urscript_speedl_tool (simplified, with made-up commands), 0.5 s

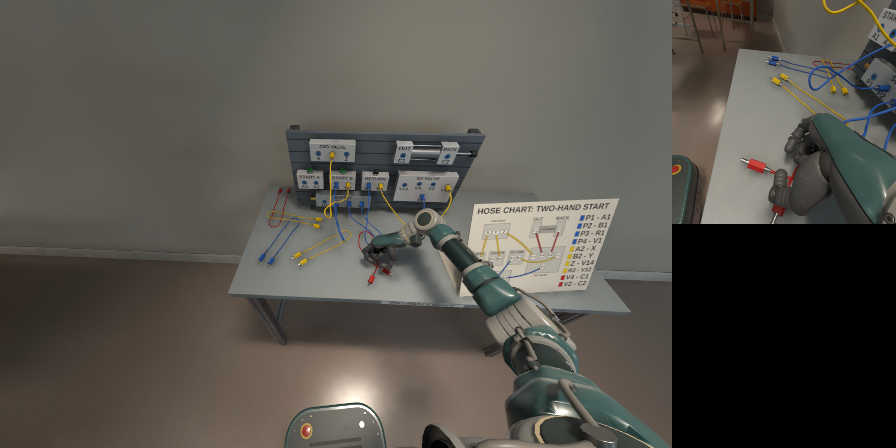R 131 649 397, -21 90 -39, -88 0 48, 13, tips 17 27 107, 17 67 108, 6 44 74, -10 40 66, -21 39 60. Base. Head -5 48. Camera 1451, 0 74 67, 100 0 0

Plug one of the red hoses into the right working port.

speedl(in_tool([0.030, -0.001, 0.092, 0.00, 0.00, 0.00]), a=5)
rq_move(221)
set_thumb([0.000, 0.000, 0.000])
set_index([0.000, 0.000, 0.000])
set_middle([0.000, 0.000, 0.000])
set_ring([0.000, 0.000, 0.000])
set_little([0.000, 0.000, 0.000])
set_base([0.000, 0.000, 0.000])
set_head([0.00, 0.00])
